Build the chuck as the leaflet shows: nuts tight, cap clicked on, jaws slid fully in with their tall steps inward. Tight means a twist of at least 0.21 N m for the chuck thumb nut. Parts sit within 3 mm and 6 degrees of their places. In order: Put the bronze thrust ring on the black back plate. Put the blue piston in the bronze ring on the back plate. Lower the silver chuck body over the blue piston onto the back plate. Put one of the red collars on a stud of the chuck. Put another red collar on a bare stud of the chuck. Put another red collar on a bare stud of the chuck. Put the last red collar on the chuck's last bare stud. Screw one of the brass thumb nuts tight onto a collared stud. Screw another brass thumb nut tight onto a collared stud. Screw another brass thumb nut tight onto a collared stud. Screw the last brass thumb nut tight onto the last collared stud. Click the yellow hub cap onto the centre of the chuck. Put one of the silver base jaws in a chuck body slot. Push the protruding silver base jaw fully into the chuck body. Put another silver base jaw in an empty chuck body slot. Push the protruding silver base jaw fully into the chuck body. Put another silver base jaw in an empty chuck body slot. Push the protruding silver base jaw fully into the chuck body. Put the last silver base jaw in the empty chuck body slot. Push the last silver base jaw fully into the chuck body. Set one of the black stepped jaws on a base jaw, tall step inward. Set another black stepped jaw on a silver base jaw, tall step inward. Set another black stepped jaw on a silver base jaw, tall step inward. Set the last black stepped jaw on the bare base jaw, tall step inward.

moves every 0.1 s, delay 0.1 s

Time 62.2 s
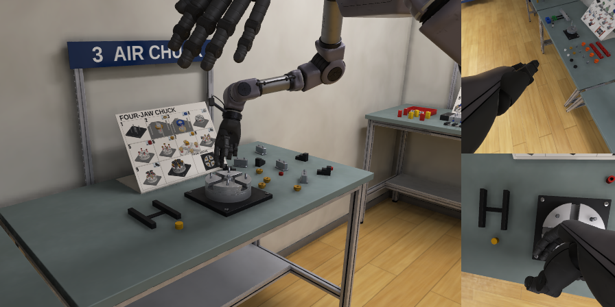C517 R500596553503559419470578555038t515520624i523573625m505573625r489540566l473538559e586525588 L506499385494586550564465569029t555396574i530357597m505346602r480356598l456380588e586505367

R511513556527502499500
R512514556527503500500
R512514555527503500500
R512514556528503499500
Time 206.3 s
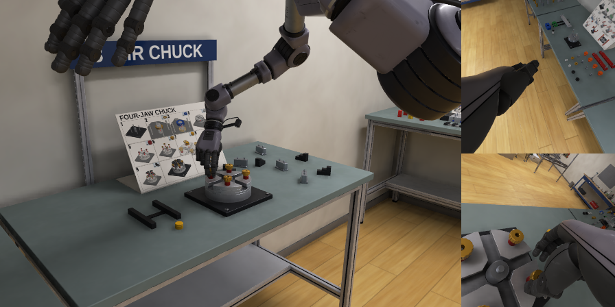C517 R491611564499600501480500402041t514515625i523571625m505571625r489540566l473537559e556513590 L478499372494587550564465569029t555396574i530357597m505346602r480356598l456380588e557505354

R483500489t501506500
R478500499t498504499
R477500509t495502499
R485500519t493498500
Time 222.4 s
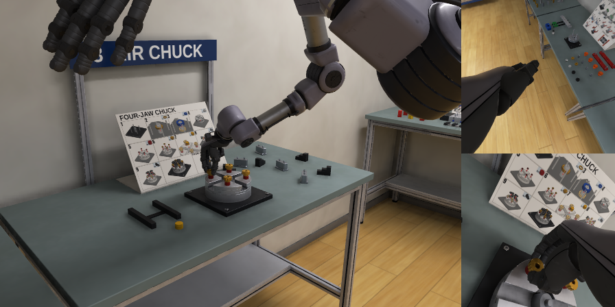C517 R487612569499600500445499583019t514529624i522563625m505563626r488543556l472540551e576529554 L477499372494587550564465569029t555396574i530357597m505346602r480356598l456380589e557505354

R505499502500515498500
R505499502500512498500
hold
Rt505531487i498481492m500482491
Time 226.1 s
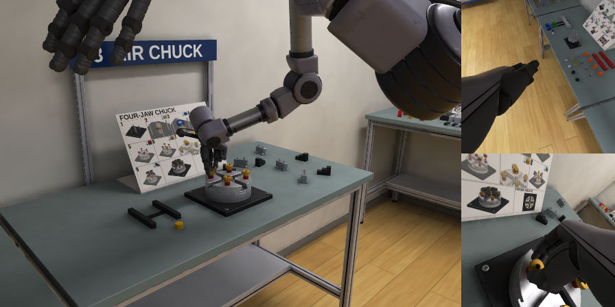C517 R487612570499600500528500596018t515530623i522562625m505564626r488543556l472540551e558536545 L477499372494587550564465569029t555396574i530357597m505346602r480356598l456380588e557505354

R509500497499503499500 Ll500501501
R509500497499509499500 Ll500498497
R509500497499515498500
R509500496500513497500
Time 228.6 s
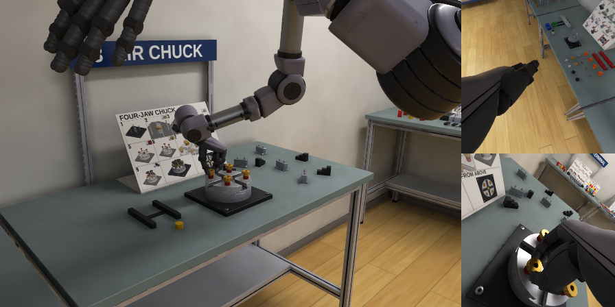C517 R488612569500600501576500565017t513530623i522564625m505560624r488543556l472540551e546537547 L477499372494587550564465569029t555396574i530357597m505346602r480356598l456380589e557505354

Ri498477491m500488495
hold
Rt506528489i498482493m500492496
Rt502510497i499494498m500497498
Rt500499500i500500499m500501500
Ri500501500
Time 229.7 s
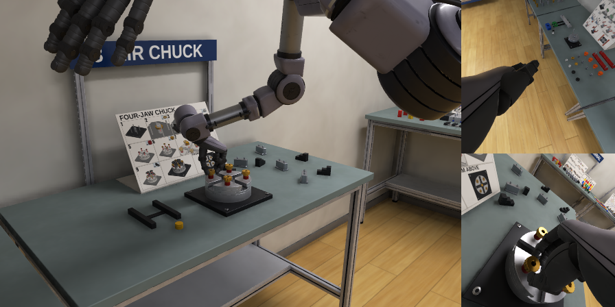C517 R489612568500600500577500563023t514527623i522568626m505562624r488543556l472540551e545537547 L477499372494587550564465569029t555396574i530357597m505346602r480356598l456380588e557505354

Rt501493501m500511501r500497507l501498506
Ri500503500r500499506l500499505
Rr500500504l500500504
Rr500500503
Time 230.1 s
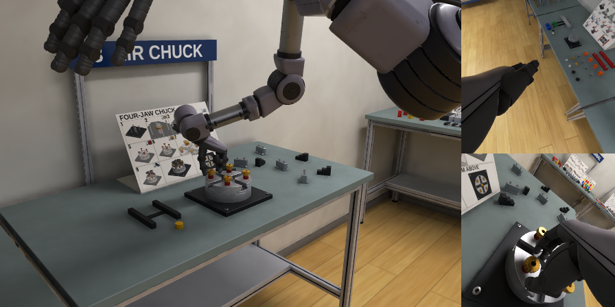C517 R489612568500600500577500563042t515519624i523576625m505575625r489540564l473538557e545537547 L477499372494587550564465569029t555396574i530357597m505346602r480356598l456380588e557505354

Ll500501501
Ll500498497
hold
R499499501
R498496503
R496492503500499500500
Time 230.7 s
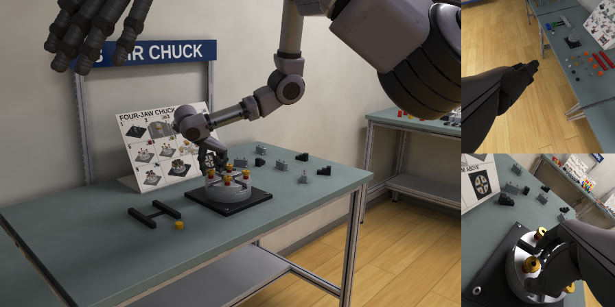C517 R489612568500600500577500563043t515518625i523576625m505575625r489540566l473538559e545537547 L477499372494587550564465569029t555396574i530357597m505346602r480356598l456380589e557505354

R495489498500493500500
R495489491500485500500
R494495483500476500500
R493501478500470500500
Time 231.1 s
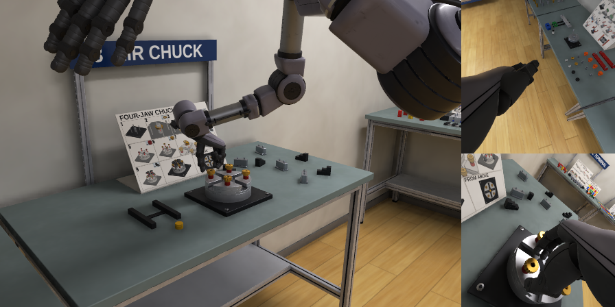C517 R487608568500600500570500571043t515518625i523576625m505575625r489540566l473538559e547537546 L477499372494587550564465569029t555396574i530357597m505346602r480356598l456380588e557505354

R491504475500467500500
R491504475500465500500
R491505475500465501500
R492505475500466501500
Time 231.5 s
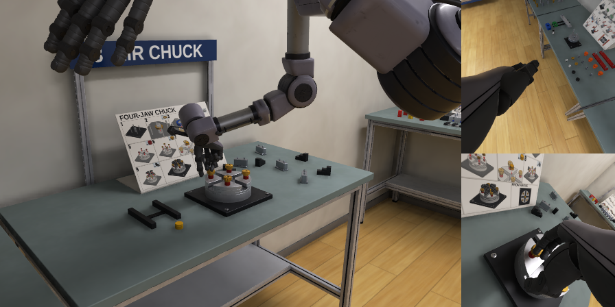C517 R483608558501600499533500595043t515518625i523576625m505575625r489540566l473538559e553538536 L477499372494587550564465569029t555396574i530357597m505346602r480356598l456380588e557505354

R492505475500466501500
R491505475500465501500
R491505475500465501500
R491505475500465501500
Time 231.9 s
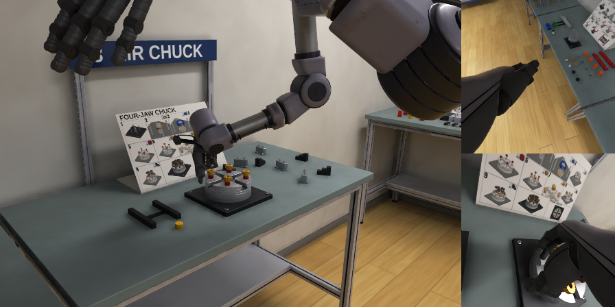C517 R479611547501600500478500598043t515518625i523576625m505575625r489540566l473538559e563537528 L477499372494587550564465569029t555396574i530357597m505346602r480356598l456380588e557505354

R492506475499465501500
R492506476499466501500
R491505476499465501500
R491505475499465501500 Ll500501501
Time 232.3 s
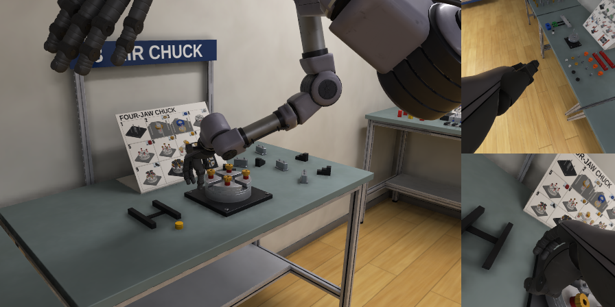C517 R476612538501600500440500580043t515518625i523576625m505575625r489540566l473538559e567536526 L477499372494587550564465569029t555396574i530357597m505346602r480356598l456380588e557505354

R491505475499465500500 Ll500498497
R492505476499466500500
R491504476499466501500
R492504478499468501500
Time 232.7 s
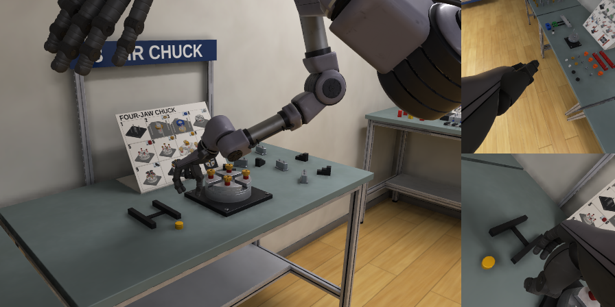C517 R472615527501600500407501536043t515518625i523576625m505575625r489540566l473538559e569535526 L477499372494587550564465569029t555396574i530357597m505346602r480356598l456380589e557505354

R491504479499470501500
R491504480499472500500
R492506481499473500500
R494507482499475500500
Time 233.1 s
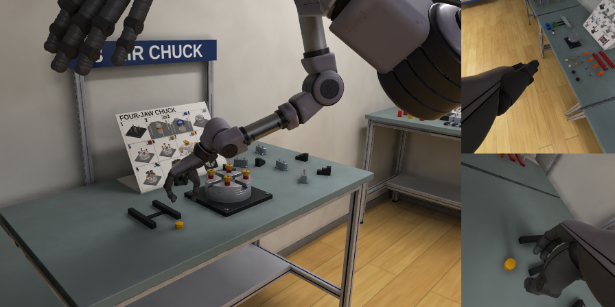C517 R470616519500600500400500500043t515518625i523576625m505575625r489540566l473538559e567536525 L477499372494587550564465569029t555396574i530357597m505346602r480356598l456380588e557505354

R495510486499480500500
R496512490500486500500
R498509495500492500500
hold
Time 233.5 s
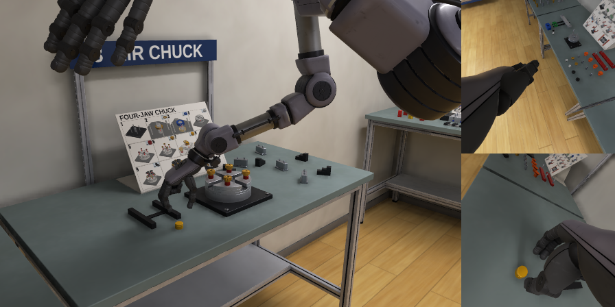C517 R467620513500600500404500471043t515518625i523576625m505575625r489540566l473538559e562537526 L477499372494587550564465569029t555396574i530357597m505346602r480356598l456380588e557505354

hold
hold
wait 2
R500501500
hold
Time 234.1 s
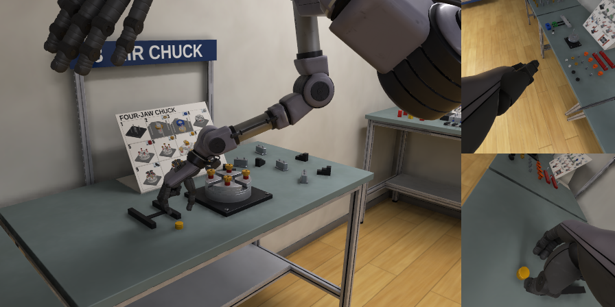C517 R467621513500600500405500469043t515518625i523576625m505575625r489540566l473538559e562537526 L477499372494587550564465569029t555396574i530357597m505346602r480356598l456380588e557505354

hold
Ll500501501
Ll500498497
hold
R500507500t500504500i500497500m500497500
R500519500t500506500i500496500m500495500
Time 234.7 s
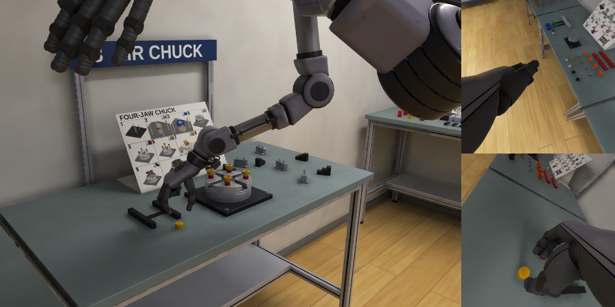C517 R467621513500600500405500469042t515518625i523576625m505575625r489540566l473538559e562537526 L477499372494587550564465569029t555396574i530357597m505346602r480356598l456380589e557505354

R500527500i500496500m500495500
R500527500t500505500i500496500m500495500
R500521501t500504500i500496500m500495500
R500510500t500505500i500496500m500495500
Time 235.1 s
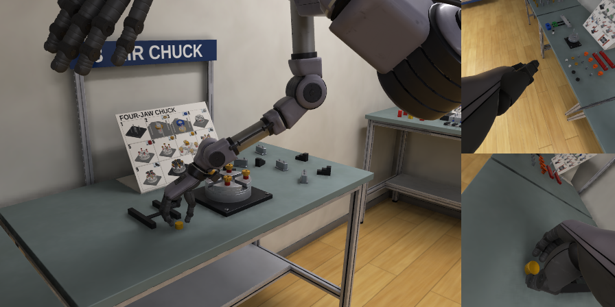C517 R467632513500600500405500469030t515525625i523570625m505569625r489540566l473538559e557538526 L477499372494587550564465569029t555396574i530357597m505346602r480356598l456380588e557505354

R500502500t500505500i500496500m500495500
Rt500505500i500496500m500495500
Rt500505500i500496500m500495500
Rt500500499i500496500m500500499
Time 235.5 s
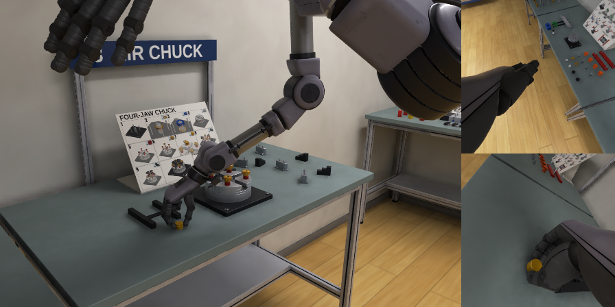C517 R467633513500600500405500469020t515530625i522565625m505563626r489540566l473538559e555538526 L477499372494587550564465569029t555396574i530357597m505346602r480356598l456380588e557505354

Rt500499499i500495500m500501499
Rt500507498i500498499m500496498
Rt502519495i500494498m500491497r500500498l500500498
Rt502521494m500490497r500500497
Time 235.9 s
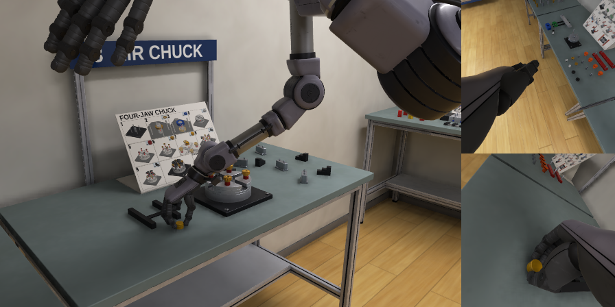C517 R467633513500600500405500469018t515530624i522563625m505563625r489540566l473538559e555538526 L477499372494587550564465569029t555396574i530357597m505346602r480356598l456380588e557505354

Rt502522493i499491497m500489496r500500497l500500497
R502494503i499490496m500488495r500500497
R506483509499498500500t502521493r500500497l500500498
R513475521500495500500i499490497r500500497l500500498 Ll500501501
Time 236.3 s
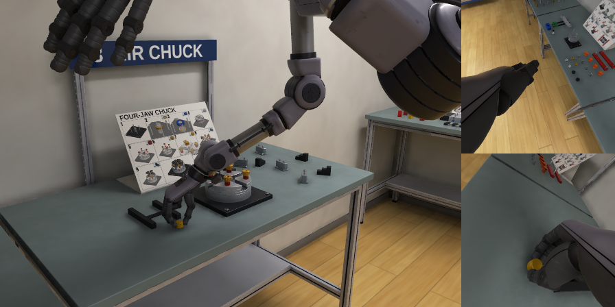C517 R468631514500600500405500469016t515532624i522563625m505562625r489540562l473538556e556538526 L477499372494587550564465569029t555396574i530357597m505346602r480356598l456380588e557505354

R522472534500491500500t502523492m500488495r500500497l500500498 Ll500498497
R529473545500488500500t503526490i499488496m500486494r500501497l500501498
R532475549499486500500t503529488i499486495m500485493l500501498
R534475551499486500500t503530487m500484493r500501498l500501498
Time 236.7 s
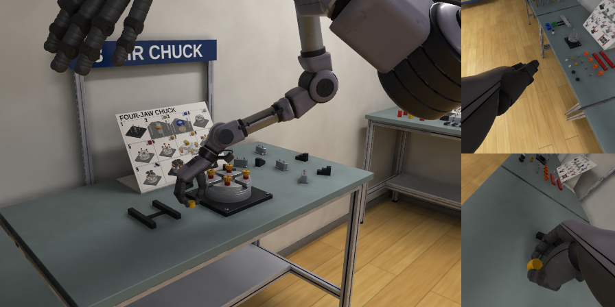C517 R479619531500600500411500454015t515532624i522563625m505562625r488541558l473539553e571533547 L477499372494587550564465569029t555396574i530357597m505346602r480356598l456380589e557505354

R533475551500486499500i499486495r500501499l500501498
R533475551500486499500r500501499
R532475551500486500500
R533480550499487500500
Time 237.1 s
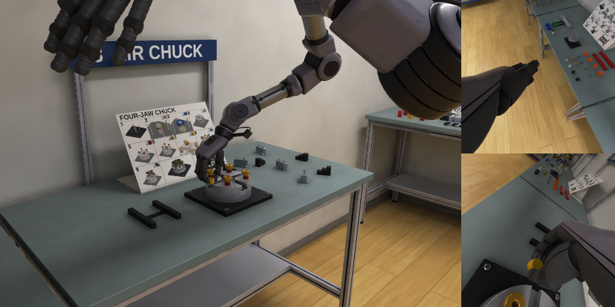C517 R492608552500600500422500437015t515533624i522563625m505562625r488542556l472540551e577516578 L477499372494586550564465569029t555396574i530357597m505346602r480356598l456380588e557505354

R532487549499487500500
R525500540500490499500
R515514525500494499500
R507518509499497500500t503526490i499487496m500485493r500501499l500501499
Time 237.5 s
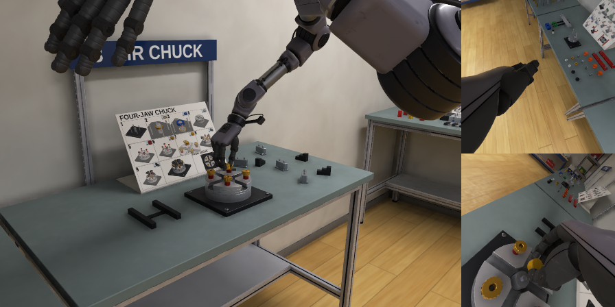C517 R502606568500600500432500427015t515533624i522563625m505562625r488542556l472540551e573500596 L477499372494586550564465569029t555396574i530357597m505346602r480356598l456380588e557505354

R502511502t502520493i499490497m500487494
Rt503523491i499489496m500486493
R500500500t502521493i499490497m500487495
hold
